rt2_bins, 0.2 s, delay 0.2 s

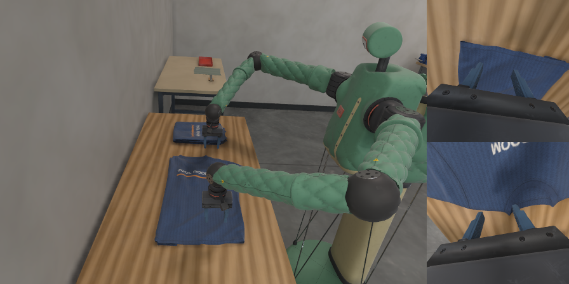R 727 -259 110, -2 0 -100, 100 -1 -2, 62. L 735 324 112, -2 0 -100, 100 -1 -2, 62. Base. Camera 835 1176 910, -7 -88 -47, -100 5 6

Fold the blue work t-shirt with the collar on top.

0 119 129 125 127 126 128 111 119 128 124 128 127 128 110 128 128 128
